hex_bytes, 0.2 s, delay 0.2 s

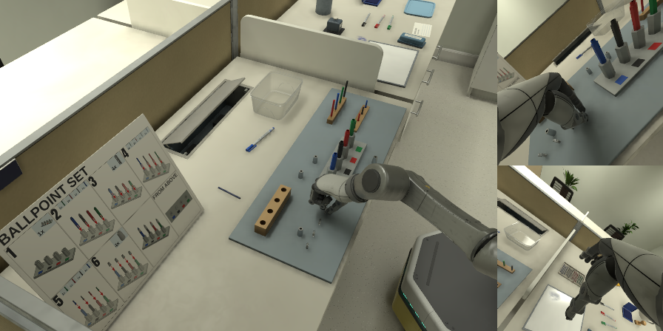R 477 447 1379, 0 100 0, -89 0 46, 104, tips 9 -10 133, 25 112 135, 7 113 135, -11 113 131. L 204 832 720, -6 100 6, 74 9 -67, 0, tips 17 -40 134, 18 -58 136, 6 -47 80, -11 -44 71. Base. Camera 865, 0 69 73, 100 -1 0

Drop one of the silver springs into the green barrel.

8008008008008008000008008008008008008008008008008008008008287C6641800800800FF880080080080180D8037F77FF7E9800800800800800800
